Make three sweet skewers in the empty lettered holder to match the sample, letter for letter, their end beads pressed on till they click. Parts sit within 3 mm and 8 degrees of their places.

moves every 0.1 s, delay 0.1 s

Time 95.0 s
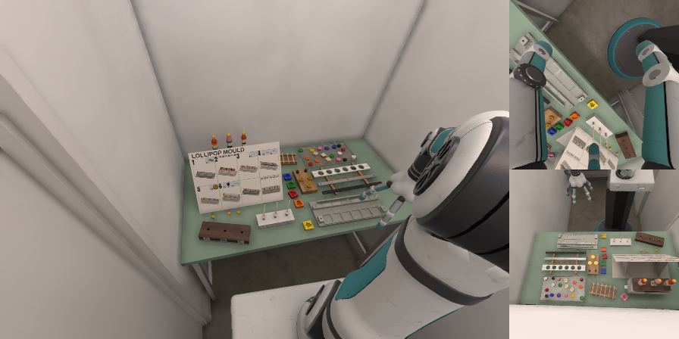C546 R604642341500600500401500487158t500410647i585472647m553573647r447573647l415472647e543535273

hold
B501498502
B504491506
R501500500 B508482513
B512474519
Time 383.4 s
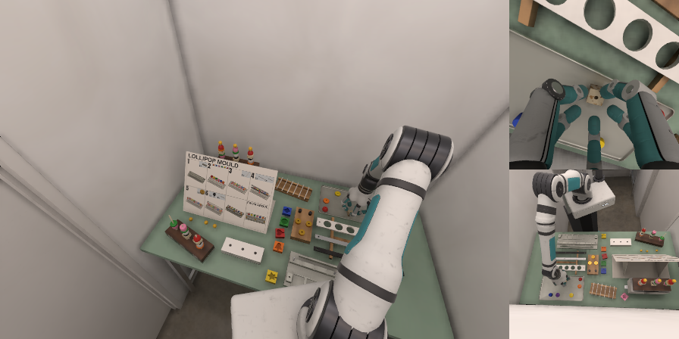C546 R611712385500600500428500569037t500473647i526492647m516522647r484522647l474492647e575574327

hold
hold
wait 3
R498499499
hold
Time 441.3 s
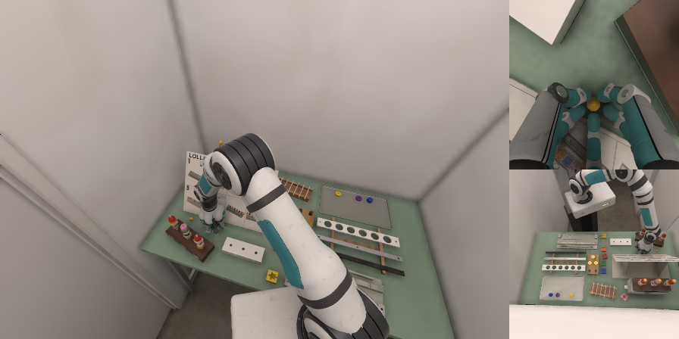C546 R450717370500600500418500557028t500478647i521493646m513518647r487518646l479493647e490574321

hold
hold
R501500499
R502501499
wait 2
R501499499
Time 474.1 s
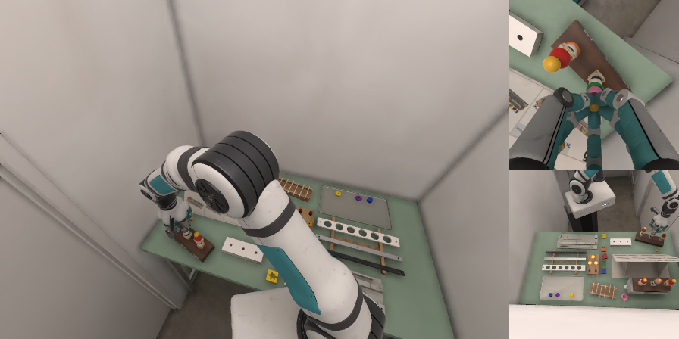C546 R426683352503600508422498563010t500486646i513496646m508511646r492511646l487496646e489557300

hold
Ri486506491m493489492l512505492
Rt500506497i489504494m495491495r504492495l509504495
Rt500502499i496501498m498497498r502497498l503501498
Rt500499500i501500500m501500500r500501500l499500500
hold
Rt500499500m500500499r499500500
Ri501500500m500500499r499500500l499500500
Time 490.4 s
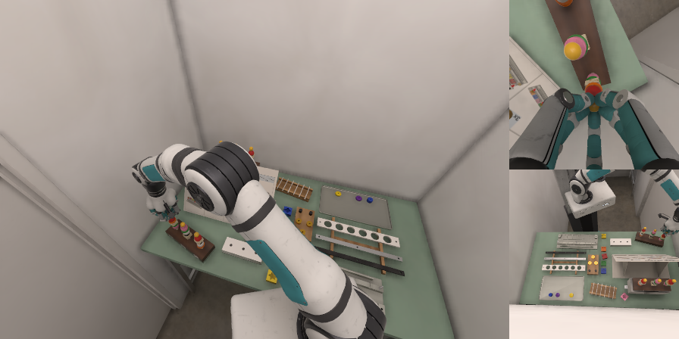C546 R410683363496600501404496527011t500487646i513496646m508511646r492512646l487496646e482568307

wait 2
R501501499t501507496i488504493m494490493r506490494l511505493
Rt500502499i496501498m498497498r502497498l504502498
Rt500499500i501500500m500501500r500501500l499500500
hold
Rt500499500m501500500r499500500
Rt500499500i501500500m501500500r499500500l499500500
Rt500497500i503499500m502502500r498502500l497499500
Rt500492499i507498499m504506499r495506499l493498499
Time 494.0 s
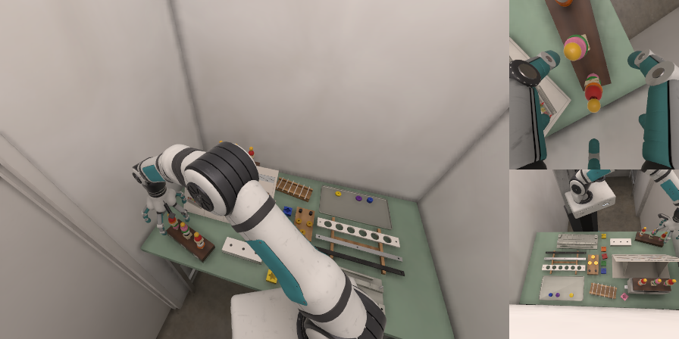C546 R410683362496600501404496527139t500422647i573476647m546563647r454563647l427476647e483568307

R502478498
R503471495
R505469489500502500500
R507474484500507500500
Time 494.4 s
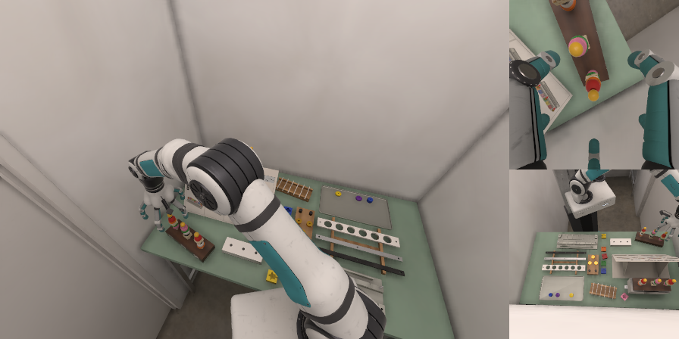C546 R411673361496600501404496527139t500422647i574476647m546563647r454563647l427476647e486562304

R510483479500512499500
R512489475499514499500
R513491471499515499500
R514492469499515499500
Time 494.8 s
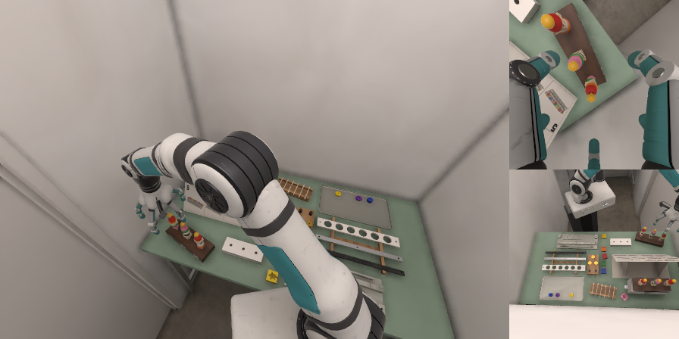C546 R415666352497600502410497544139t500422647i574476647m546563647r454563647l427476647e491555297

R513492469499515500500
R513493470499515500500
R514493470499514499500
R514493471499514499500
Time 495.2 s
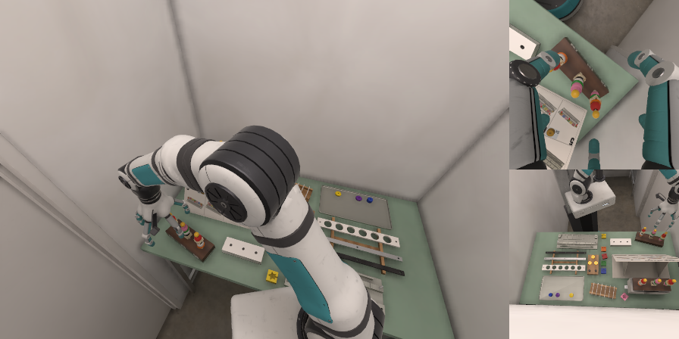C546 R420664339498600501422498563139t500422647i574476647m546563647r454563647l427476647e496549290

R513492471499514499500
R513493474499513499500
R511494477500511499500
R509496482500509500500
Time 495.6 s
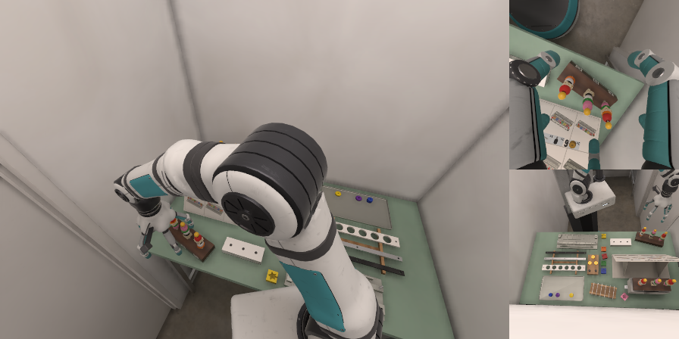C546 R425661328500600501436499577139t500422647i574476647m546563647r454563647l427476647e502544284

R507496485499507500500
R505497490499504500500
R504498493500503500500
hold
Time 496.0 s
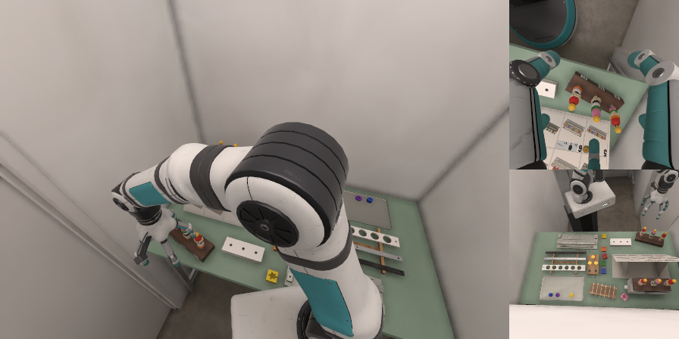C546 R427660322500600501443499583139t500422647i574476647m546563647r454563647l427476647e504542282

hold
hold
hold
hold
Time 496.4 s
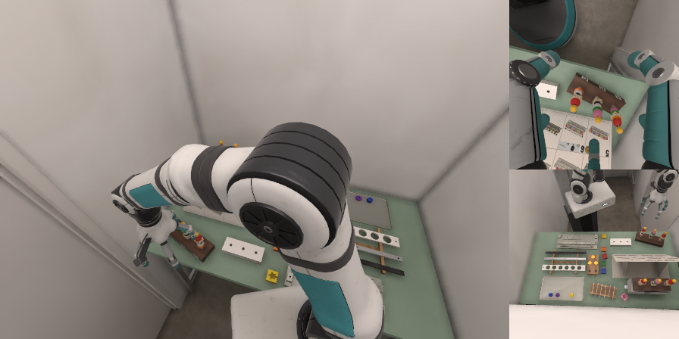C546 R427660322500600501444499583139t500422647i574476647m546563647r454563647l427476647e504542282

hold
hold
hold
hold
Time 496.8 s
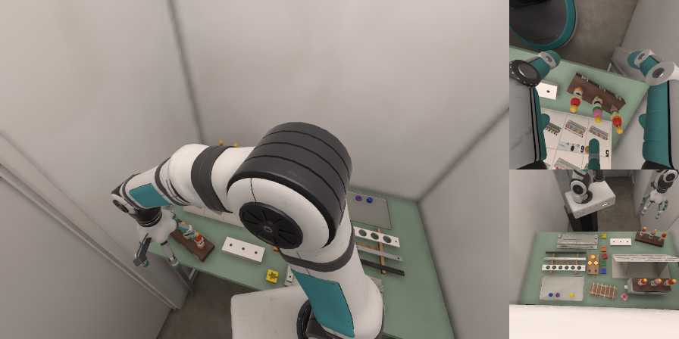C546 R427660322500600501444499583139t500422647i574476647m546563647r454563647l427476647e504542282

hold
hold
hold
hold
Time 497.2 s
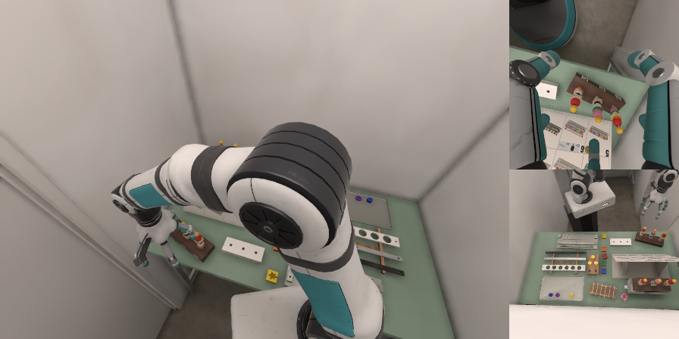C546 R427660322500600501444499583139t500422647i574476647m546563647r454563647l427476647e504542282

done
